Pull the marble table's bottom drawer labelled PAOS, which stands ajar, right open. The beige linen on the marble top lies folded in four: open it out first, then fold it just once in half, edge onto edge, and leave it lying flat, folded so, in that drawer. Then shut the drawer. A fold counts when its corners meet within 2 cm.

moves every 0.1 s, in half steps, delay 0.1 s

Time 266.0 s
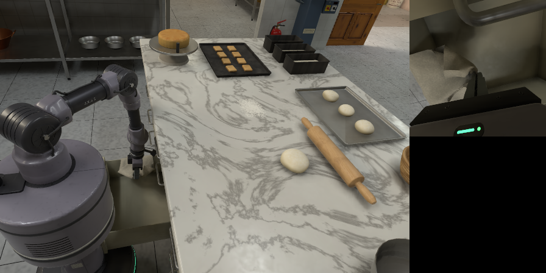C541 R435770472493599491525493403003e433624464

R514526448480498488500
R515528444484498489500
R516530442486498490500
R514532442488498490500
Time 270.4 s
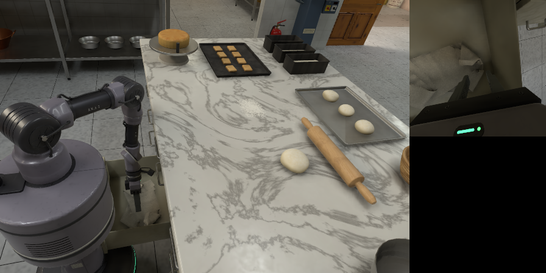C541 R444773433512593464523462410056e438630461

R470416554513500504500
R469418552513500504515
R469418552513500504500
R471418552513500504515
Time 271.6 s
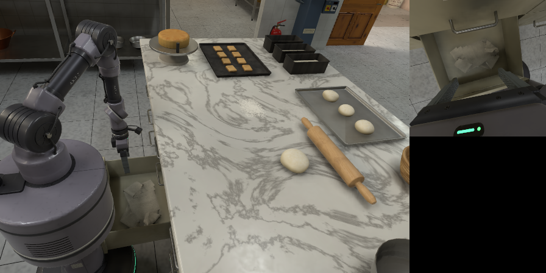C541 R429732460509599487525485404110e420585461

hold
R503512505502506501495
R505528512502512501483
R510550524502522499500
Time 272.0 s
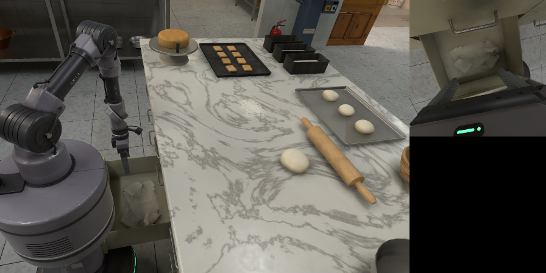C541 R429732460509599487524485404110e420586461

R514568533502530499474
R515578537502534499500
R516582540505536497487
R517584542505536497500
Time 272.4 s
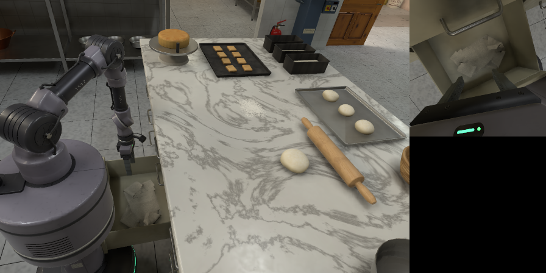C541 R432747466507599486503486401079e423600466

R517584544505536497486
R517584542505538497500
R517584542507538496487
R518582540507536496500
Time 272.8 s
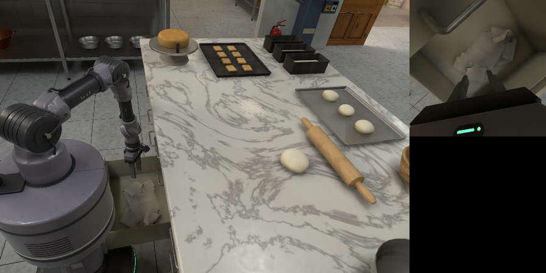C541 R435763473505599486478488403051e425620468

R517576538505532497496
R513558528505524497500
R507536519505514497500
R504516509504508499500
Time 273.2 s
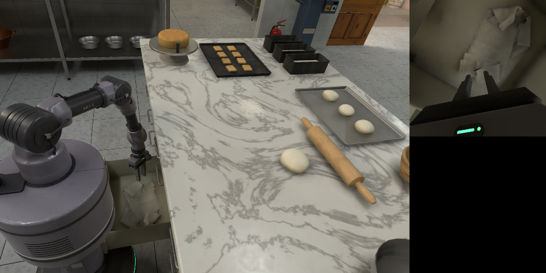C541 R438781482503599487452490413034e425639466

hold
hold
hold
R500518500
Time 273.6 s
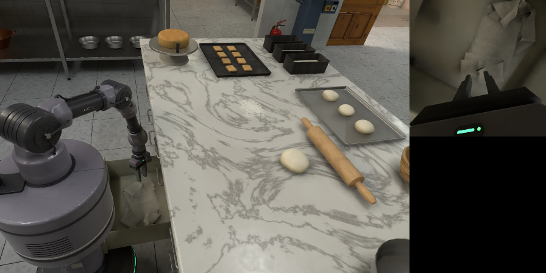C541 R439783483503599489449492414034e426641466

R498536499
R496552499
R498560499
R499548498
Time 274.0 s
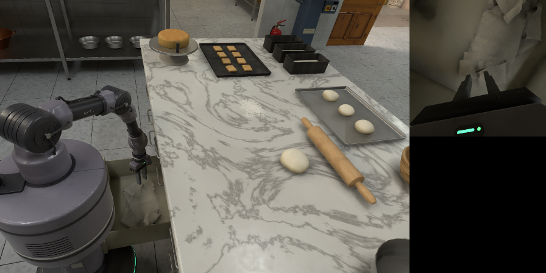C541 R438790483503599489449492414034e425649464

R501530498
R500514500
hold
hold
